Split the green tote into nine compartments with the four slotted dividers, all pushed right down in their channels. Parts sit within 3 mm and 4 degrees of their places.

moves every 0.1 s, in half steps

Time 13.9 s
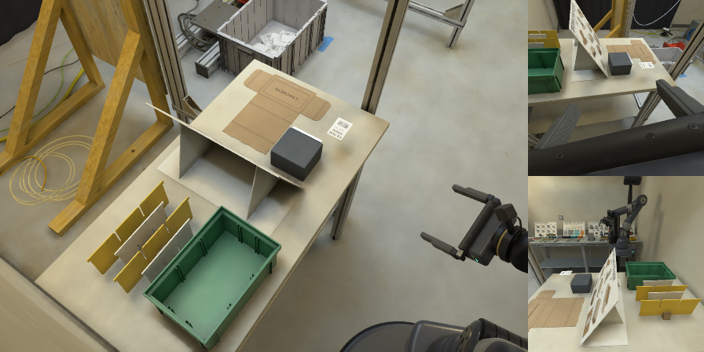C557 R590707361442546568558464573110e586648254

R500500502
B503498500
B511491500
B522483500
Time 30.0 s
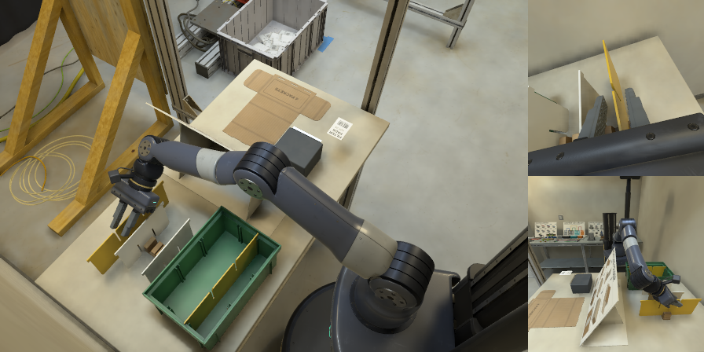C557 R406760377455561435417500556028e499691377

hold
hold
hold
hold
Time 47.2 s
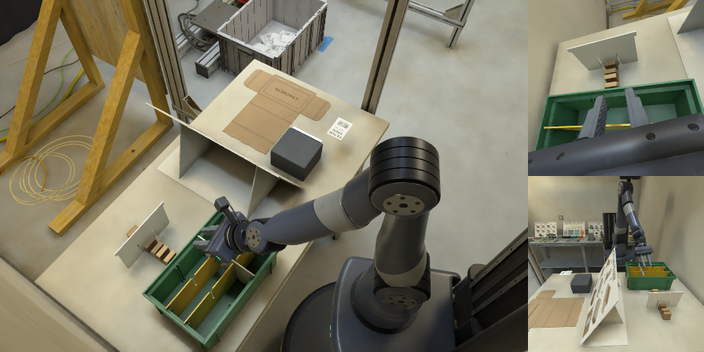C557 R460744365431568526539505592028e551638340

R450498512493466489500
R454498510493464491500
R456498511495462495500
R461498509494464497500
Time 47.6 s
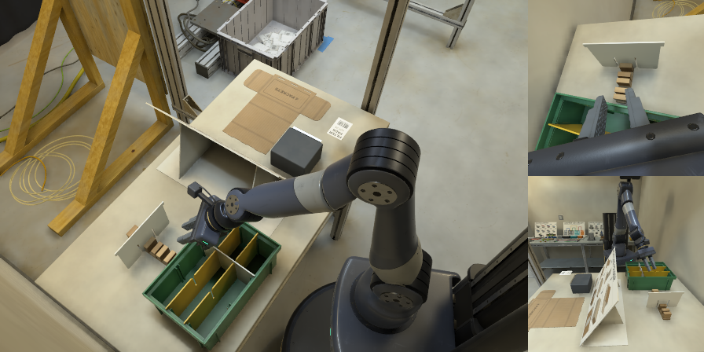C557 R451744367432573507517507598028e544640346

R463498507496464498500
R463498507496462500500
R465498506496464501500
R465498508496464501500
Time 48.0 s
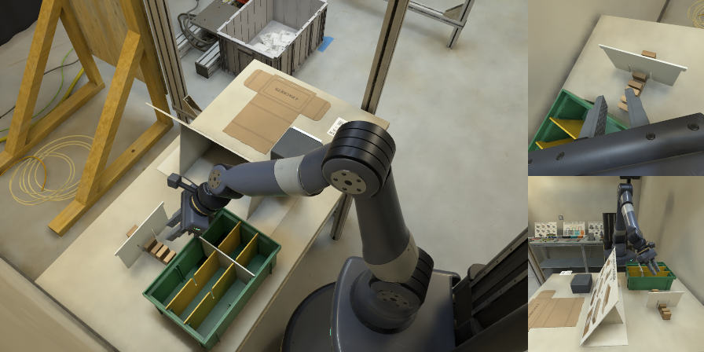C557 R442744369434574486490510599028e536644352

R467498508498464504500
R469498508497464506500
R469498506497464508500
R467498508497464508500
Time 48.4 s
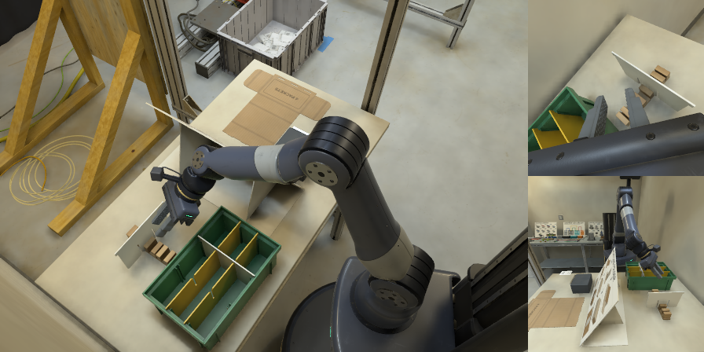C557 R435744370439572466463512592028e528650360

R467498508499464510500
R469500508499466512500
R467500508499466512500
R465502510500466514500
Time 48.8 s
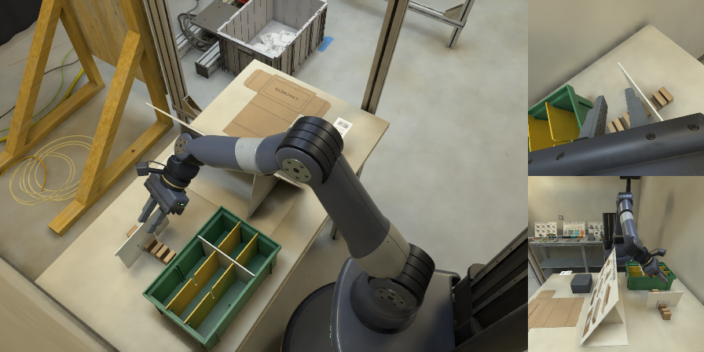C557 R427744372445567450439509579028e519659367

R464508512500466514500
R464514512500466514500
R473522509501474512500
R483524506499484508500
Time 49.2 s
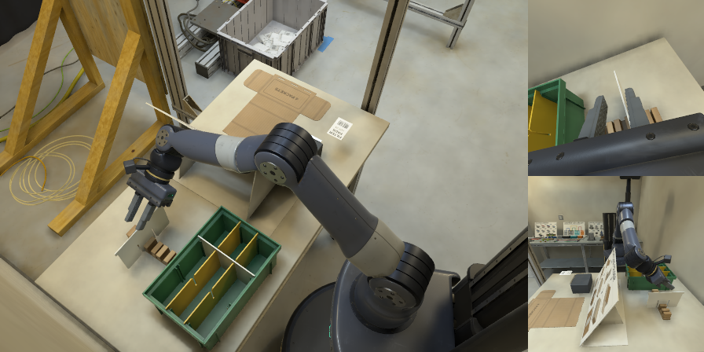C557 R419747375454562437420501559028e510671373

R492516503500492504500
hold
hold
R502498498500500500500
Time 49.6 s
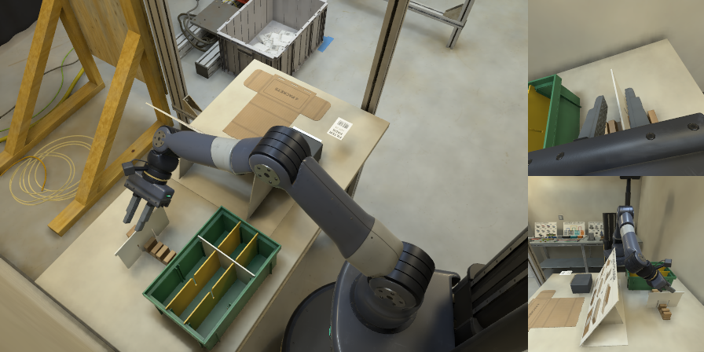C557 R418749375456561435417500556028e508675375

R502502498
R502516498502500500500
R504532497
R504536497
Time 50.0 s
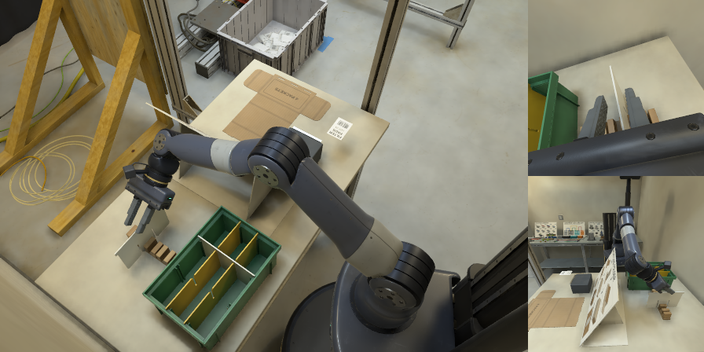C557 R418753375456562435417500556028e507676375

R504532500500498500500
R502528500
R502524500
R502512498
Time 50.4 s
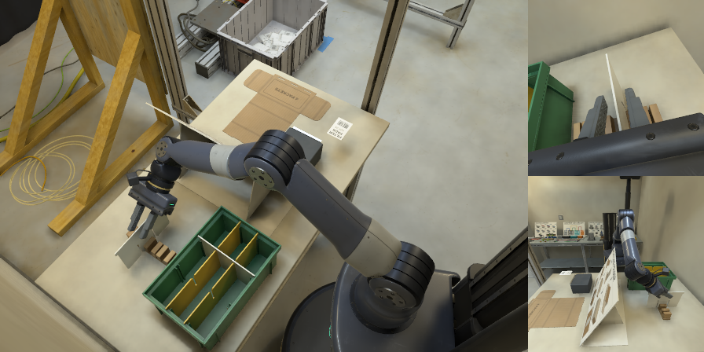C557 R418760375456562435417500555028e505679376

hold
R502500500
R502500500500500500472
hold
